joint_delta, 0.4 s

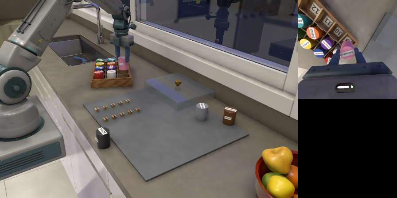R joints -17 42 14 78 -11 61 9, 603 264 136, 0 0 -100, 40 -92 0, 45. Torso joints 613. Base. Camera 12 -847 563, 49 74 -46, 83 -56 0

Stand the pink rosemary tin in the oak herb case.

R498519496512496469503490 B500500500
